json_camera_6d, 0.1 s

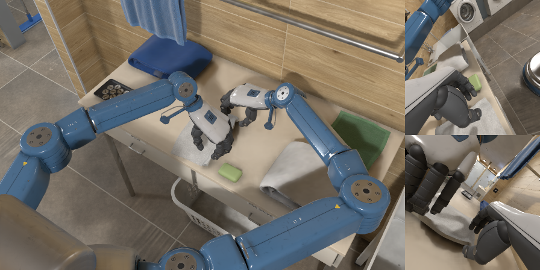R 122 -65 1464, -21 46 87, -82 -56 10, 48, tips 21 32 177, 30 101 178, 6 101 178, -18 102 172, -39 105 155. L 20 53 1355, -6 56 83, -87 -43 22, 35, tips 21 -38 177, 30 -94 178, 6 -95 178, -18 -96 172, -39 -98 155. Camera 2051, -7 -62 -79
{"right": {"position": [0.122, -0.065, 1.464], "rotation": [-0.531, 0.692, -0.489, -0.822, -0.560, 0.100], "gripper": 0.048, "thumb": [0.021, 0.032, 0.177], "index": [0.030, 0.101, 0.178], "middle": [0.006, 0.101, 0.178], "ring": [-0.018, 0.102, 0.172], "little": [-0.039, 0.105, 0.155]}, "left": {"position": [0.020, 0.053, 1.355], "rotation": [-0.481, 0.712, -0.512, -0.875, -0.431, 0.223], "gripper": 0.035, "thumb": [0.021, -0.038, 0.177], "index": [0.030, -0.094, 0.178], "middle": [0.006, -0.095, 0.178], "ring": [-0.018, -0.096, 0.172], "little": [-0.039, -0.098, 0.155]}}

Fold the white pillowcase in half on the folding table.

{"right": {"position": [0.125, -0.075, 1.452], "rotation": [-0.523, 0.695, -0.493, -0.842, -0.512, 0.170], "gripper": 0.048, "thumb": [0.021, 0.032, 0.177], "index": [0.030, 0.102, 0.178], "middle": [0.006, 0.101, 0.178], "ring": [-0.017, 0.102, 0.173], "little": [-0.039, 0.104, 0.155]}, "left": {"position": [-0.003, 0.050, 1.341], "rotation": [-0.418, 0.736, -0.533, -0.908, -0.350, 0.229], "gripper": 0.035, "thumb": [0.021, -0.037, 0.176], "index": [0.030, -0.095, 0.178], "middle": [0.006, -0.094, 0.178], "ring": [-0.018, -0.095, 0.172], "little": [-0.039, -0.098, 0.155]}}
